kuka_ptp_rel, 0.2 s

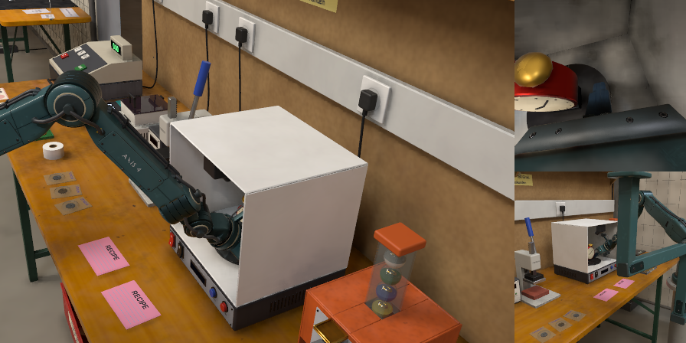R joints 26 56 90 -21 -14 -22, 649 -208 99, 79 0 -61, 0 -100 0, 0. Camera 91 -960 798, 49 73 -48, 85 -52 8

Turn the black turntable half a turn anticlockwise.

PTP_REL {A1 -0.06, A2 -0.25, A3 0.07, A4 0.06, A5 0.15, A6 0.11}
